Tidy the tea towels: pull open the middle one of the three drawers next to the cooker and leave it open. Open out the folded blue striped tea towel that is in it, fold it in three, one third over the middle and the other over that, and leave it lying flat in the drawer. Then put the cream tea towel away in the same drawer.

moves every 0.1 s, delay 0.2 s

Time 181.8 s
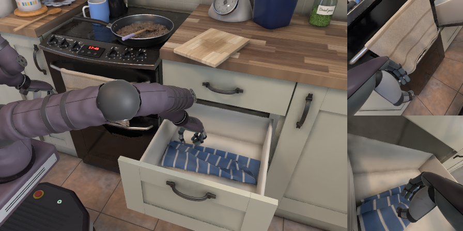C540 R519704457493600504593505536028t515521639i521564640m504564640r487564636l472566621e469594377 L364686488501600500435501424025t515478640i521439641m504438641r487438636l473435620e310548464

hold
hold
hold
hold
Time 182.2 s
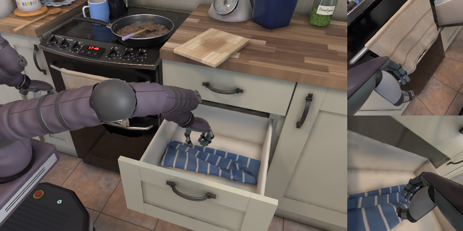C540 R525701451499600501591501542028t515521639i521564640m504564640r487564636l472566621e468591373 L364686488501600500435501424025t515478640i521439641m504438641r487438636l473435620e310548464

hold
R509500494500501496500t500494500i500506500m500506500r500506500l500507500
R520502488499501492500
R535504481499502487500e502507499
R544506477498503485500e504514498
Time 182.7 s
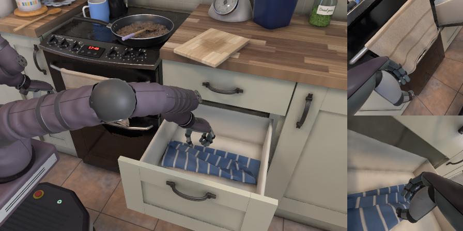C540 R527701450502600500591498542038t515516640i521569640m504569640r487569636l472572621e468591373 L364686488501600500435501424025t515478640i521439641m504438641r487438636l473435620e310548464

R548508476498503484500e506520497
R548510478498503485500
R543512480499502488500
R539513481499502492500
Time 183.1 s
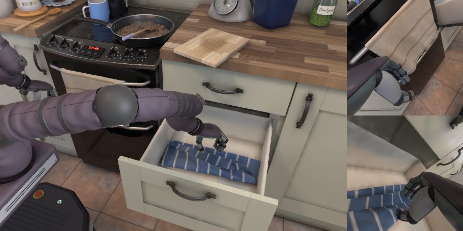C540 R540703444516599498591486540040t515515639i521570640m504570640r487570636l472573621e469594373 L364686488501600500435501424025t515478640i521439641m504438641r487438636l473435620e310548464

R536515482500501495500
R534515484e506524502
R532515485e506524504
R528514487e505523503
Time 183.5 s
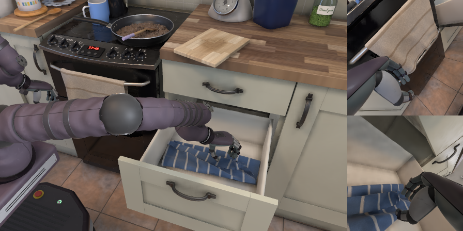C540 R553708438524597497590479538040t515515639i521570640m504570640r487570636l472573621e471601373 L364686488501600500435501424025t515478640i521439641m504438641r487438636l473435620e310548464

R520509490500500499500e503515504
Re502509502
hold
hold
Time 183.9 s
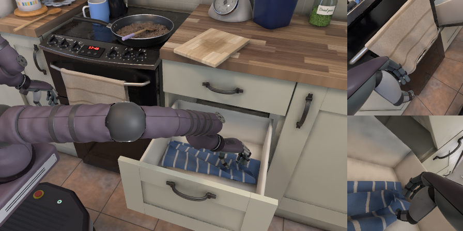C540 R562712434524597497590479538040t515515639i521570640m504570640r487570636l472573621e472608375 L364686488501600500435501424025t515478640i521439641m504438641r487438636l473435620e310548464

hold
hold
R507503506502502497500
R514508512504504494500
R518512516506506492500
